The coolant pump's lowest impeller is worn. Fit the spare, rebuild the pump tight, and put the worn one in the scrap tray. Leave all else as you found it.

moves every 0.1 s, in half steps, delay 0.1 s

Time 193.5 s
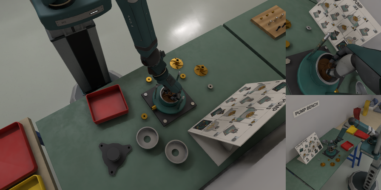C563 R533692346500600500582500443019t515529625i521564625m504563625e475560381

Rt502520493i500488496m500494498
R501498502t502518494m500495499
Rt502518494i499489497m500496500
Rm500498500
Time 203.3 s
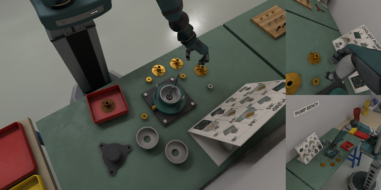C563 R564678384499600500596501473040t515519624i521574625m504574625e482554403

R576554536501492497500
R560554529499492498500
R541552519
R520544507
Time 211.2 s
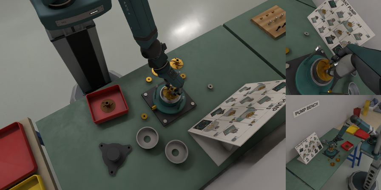C563 R533683346500600500582500443013t515531624i522560625m503557624e471552384

R498540501
R498528501
R500520500
R500514500
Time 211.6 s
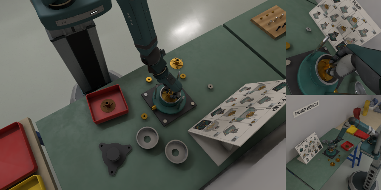C563 R533691346500600500582500443013t515531624i522560625m503557624e474559382

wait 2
R500502500t501515495i499489496m501496498
Rt500505499i500496499m500499500
R500500500t500499500i500501500m500501500
Rt500497500i500503500m500503500
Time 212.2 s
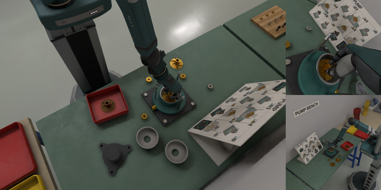C563 R533692346500600500582500443014t515530624i522560625m504558624e475560381

Rt500495500i500505500m500505500
Rt500488500i500515500m500516501
Rt500491500i499512500
Rt500495500m500510501
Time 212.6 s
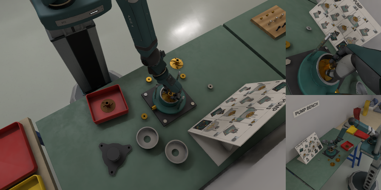C563 R533692346500600500582500443026t515525624i522566626m503564624e475560381

Ri499502500m501503500
Rm501502500
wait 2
R500496500
R501482502m500501501
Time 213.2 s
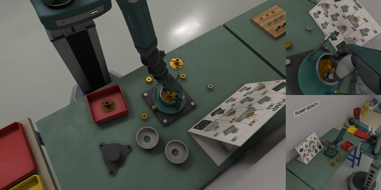C563 R533692346500600500582500443040t515519624i521575626m504574625e475560381

R503466501
R502446499m500499500
R500434500
R500428500
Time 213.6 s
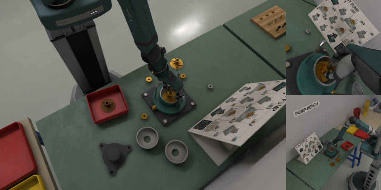C563 R533685346500600500582499443040t515519624i521575626m504575626e473555383

R500428500
R499436498
R499448498
R500470500
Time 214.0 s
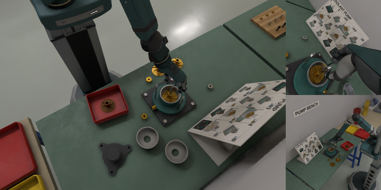C563 R533670346501600500582499443040t515519624i521575626m504574625e466545387

hold
hold
hold
R495490491500502500500t500494500i500505500m500506500
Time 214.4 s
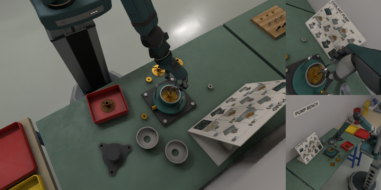C563 R533666346500600500582500443040t515519624i521575626m504574625e465542388

R488478481501504502500t500482500i500517500m500518500
R480480465501508502500t500471499i500528499m500529500
R472486449500510500500t500470496i500530496m500531498
R466494438498512501500
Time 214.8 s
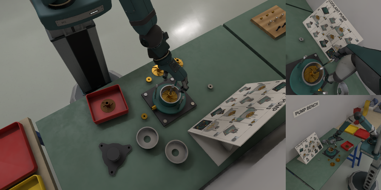C563 R531663342500600500581500441071t515504625i521590626m504590626e462541388

R463500431498512501500t500490497
R460506429498514501500
R460512428498514501500
R460528429498512501500
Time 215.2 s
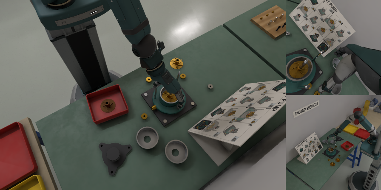C563 R524663328499600499575500434096t515484621i521610622m504611623e459542382

R461548431498512501500
R462558433498512501500
R460562434498512501500
R457564433498512501500
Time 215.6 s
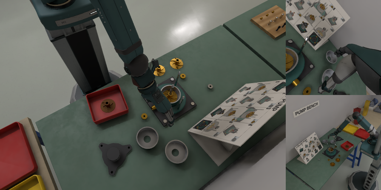C563 R516672314499600499568500427096t515484621i521610622m504611623e458549373

R458564435498512501500
R466562444498510501500
R474558461500506500500
R485546478500504500500
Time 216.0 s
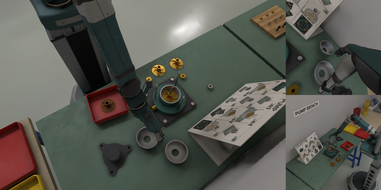C563 R508686300498600499562500421096t515484621i521610622m504611623e458561363

R493534492
R497518497
hold
hold
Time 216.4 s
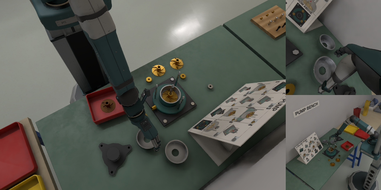C563 R506694298498600499560501420096t515484621i521610622m504611623e459568359

hold
R498516501
R498532501
R499540498
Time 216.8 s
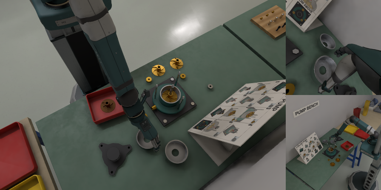C563 R506696298498600499560500420096t515484621i521610622m504611623e459569359

R499540498
R497532499
R498522501
hold
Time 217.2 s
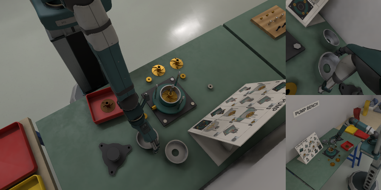C563 R506704297497600499560500420096t515484621i521610622m504611623e460575357

R500502500
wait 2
Rt500512503i500489503m500487502
Ri500488503
hold
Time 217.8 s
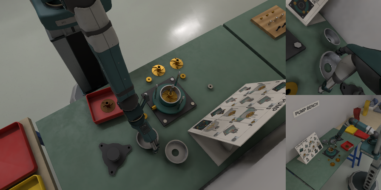C563 R506704297498600498560500420096t515486622i521608623m504609624e460576357

R500500500500500500500t500495499i500507498m500499500
Rt500507502i500487503m500495501
Rt501524503i500476504m500490501
R499500498t502539501i499466502m500485500
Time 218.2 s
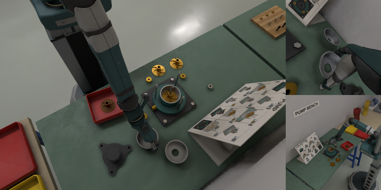C563 R506704297498600498560500420096t515490623i521605624m504601625e460576357

Rt502539501i499471502
Rt502544502i499467499m500481498
Rt501542502i499468499
hold
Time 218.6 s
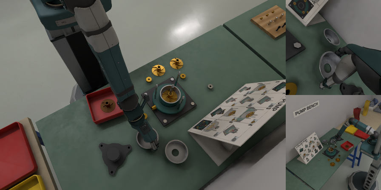C563 R506704297498600498560500420092t515492623i522599625m504599625e460576357

hold
R498496501
R498488501
R500474500
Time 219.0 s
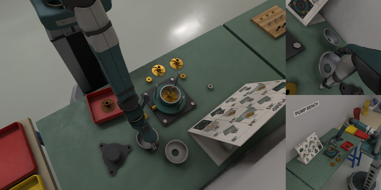C563 R506704297497600499560501420093t515490623i522598624m504598625e460576357

R502458499
R504444505
R507422512500496500500
R513408523500494500500
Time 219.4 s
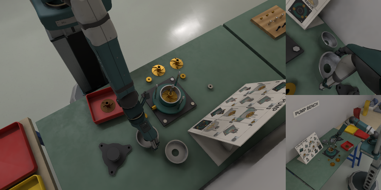C563 R506697297498600499560500420093t515490623i522598624m504598625e459570358

R517402532500494500500
R521402537500492500500
R524402540500492500500
R527406550500490500500i498469500m501483499
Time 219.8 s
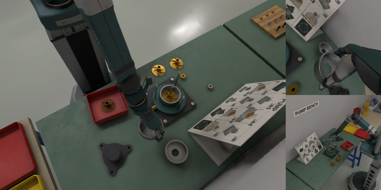C563 R509677303498600498564500423093t515490623i522598624m504598625e457554367

R533412560500488500500
R538426567502486499500
R545440573503484501500
R548456582503482501500
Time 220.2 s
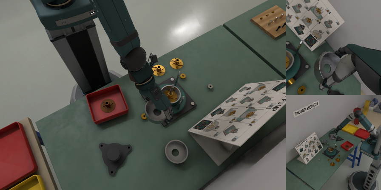C563 R516660315498600497570499429093t515490624i521598624m504598625e454541378

R551468590500482500500
R550478592500480500500
R549484590500480500500
R543502580502484499500
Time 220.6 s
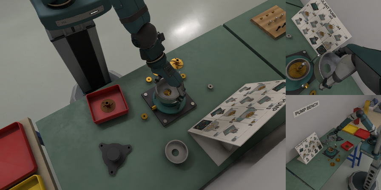C563 R526653333498600497579500439093t515490624i521598624m504598625e455536388

R533528560502488499500
R520542535
R510538515
R502522506500498500500
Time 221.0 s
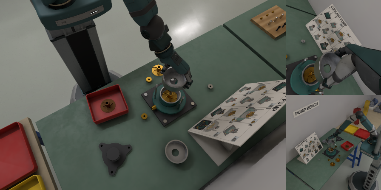C563 R533658346498600497585500447093t515490624i521598624m504598625e460538391

R499506503
hold
hold
R499506498
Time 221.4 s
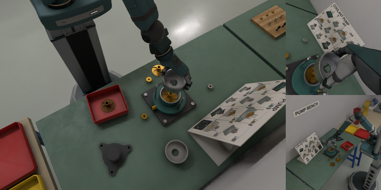C563 R533662346498600497585500447093t515490624i521598624m504598625e462539390

R497518499
R497524499
R497526499
R499536498
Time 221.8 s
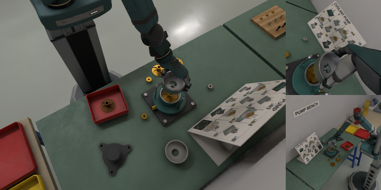C563 R533666346498600497585500447093t515490624i521598624m504598625e464542389

R498548501
R500552500
R500550500
R498542501
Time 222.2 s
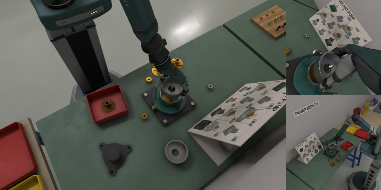C563 R533676346498600497585500447093t515490624i521598624m504598625e469548386

R498530501
R498512501
R498500501
Rt500545502i499470500m502483499
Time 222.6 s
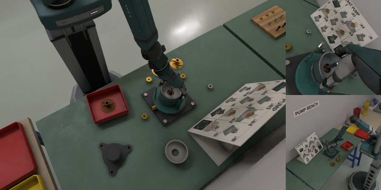C563 R533683346498600497585500447093t515490624i521598624m504598625e472553384

hold
R500496500
R500500500
R500506500
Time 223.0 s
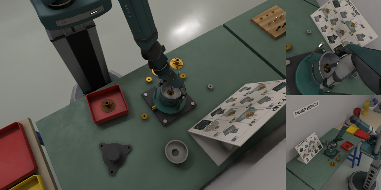C563 R533684346498600497585500447093t515490624i522598624m505598625e472554384

R500508500
R500508500
R498506501
R498506501
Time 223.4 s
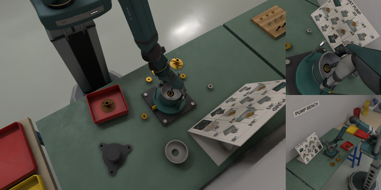C563 R533686346498600497585500447093t514490624i522599624m505598625e473555383

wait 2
Rt502545502
hold
R501504502t502534504i498477501m501487500
Rt500511502i499492501m500495500
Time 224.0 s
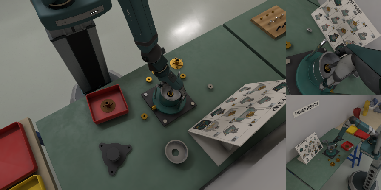C563 R533687346498600497585500447093t515490624i522598624m505598625e473556383

Rt500499499i500501500m500501500
R500502500t500497498i500503500m500503500
Rt500495497i500505500m500505500
Rt500490495i500513496m500513497
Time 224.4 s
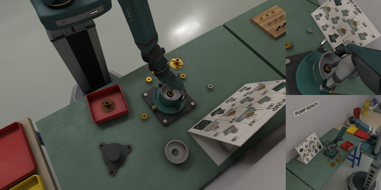C563 R533687346498600497585500447096t515488622i522601624m505600625e473556382

Rt500493497i499512496m500510498
Rt500499500i499507497
Rt500503502i499500500m500501500
Ri500497501
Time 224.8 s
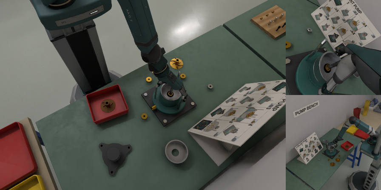C563 R533687346498600497585500447096t515480619i521613621m505611623e473556382

R500498500t501502501
R500484500
R500468500
R499454503
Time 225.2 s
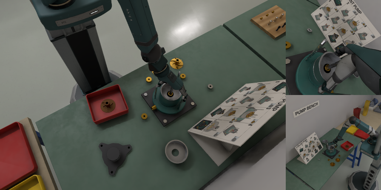C563 R533686346498600497585500447096t515484621i521610622m505611623e473555383

R499446503
R500444500
R497444499
R497448499
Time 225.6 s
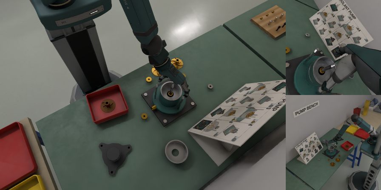C563 R533675346498600497585500447096t515484621i521610622m505611623e468548386

R499456498
R500476500
R500492500
hold
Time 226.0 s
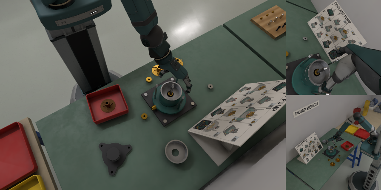C563 R533666346498600497585500447096t515484621i521610622m505611623e464542389

hold
R502490510t500510504i500490504m500487502
R505482524502496499500i500489504
R511484541500494500500t500510503i500490503
